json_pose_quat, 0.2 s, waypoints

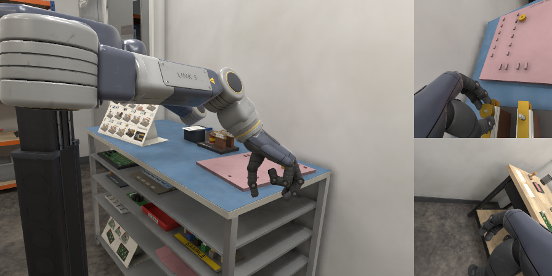R 492 -240 175, 1 0 -100, 100 0 1, 49, tips 15 14 125, 24 79 126, 6 78 125, -10 40 66, -21 40 60. L 459 627 112, 1 1 -100, -97 23 -1, 17, tips 17 -31 124, 24 -63 126, 6 -62 125, -10 -40 59, -21 -40 54. Base. Camera 367 -797 428, -2 97 -25, 100 3 4
{"right": {"position": [0.492, -0.240, 0.175], "rotation": [0.003, 0.707, 0.707, 0.001], "gripper": 0.049, "thumb": [0.015, 0.014, 0.125], "index": [0.024, 0.079, 0.126], "middle": [0.006, 0.078, 0.125], "ring": [-0.010, 0.040, 0.066], "little": [-0.021, 0.040, 0.060]}, "left": {"position": [0.459, 0.627, 0.112], "rotation": [0.006, -0.622, 0.783, -0.001], "gripper": 0.017, "thumb": [0.017, -0.031, 0.124], "index": [0.024, -0.063, 0.126], "middle": [0.006, -0.062, 0.125], "ring": [-0.010, -0.040, 0.059], "little": [-0.021, -0.040, 0.054]}, "base": [0.000, 0.000, 0.000]}

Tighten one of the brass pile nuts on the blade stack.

{"right": {"rotation": [0.004, 0.706, 0.708, 0.001], "thumb": [0.015, 0.014, 0.124], "little": [-0.022, 0.040, 0.059]}, "left": {"rotation": [0.007, -0.587, 0.809, -0.006], "gripper": 0.003, "thumb": [0.015, -0.041, 0.121], "index": [0.022, -0.054, 0.123], "middle": [0.006, -0.059, 0.124], "ring": [-0.010, -0.041, 0.057]}}
